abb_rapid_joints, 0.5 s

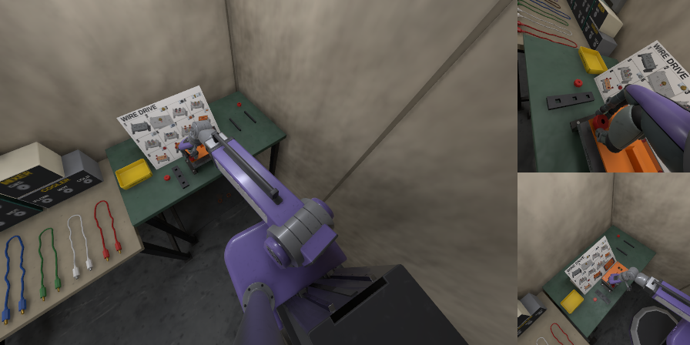R joints -13 86 31 24 -57 -43, 609 205 124, -1 0 -100, 67 74 -1, 19, tips 10 32 121, 26 64 123, 6 67 123, -8 28 66, -17 31 57. Torso joints 713. Base. Camera 15 141 826, 45 -23 -86, -46 -89 0
MoveAbsJ [-12.6,85.9,31.4,24.3,-57.4,-42.7], vmax, fine, tool0;
g_MoveTo 18.7;
Set_thumb [10.1,31.7,121.0];
Set_index [26.1,63.8,123.0];
Set_middle [6.2,67.0,122.8];
Set_ring [-7.8,27.9,66.2];
Set_little [-16.6,30.9,57.5];
Set_torso [713.1];
Set_base [0.0,0.0,0.0];

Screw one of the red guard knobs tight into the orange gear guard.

MoveAbsJ [-21.0,85.8,6.6,-10.0,-50.5,16.7], vmax, fine, tool0;
g_MoveTo 2.5;
Set_thumb [24.5,59.9,107.6];
Set_index [21.0,46.5,117.9];
Set_middle [5.5,50.3,116.1];
Set_ring [-7.8,29.1,62.9];
Set_little [-16.6,30.9,56.7];
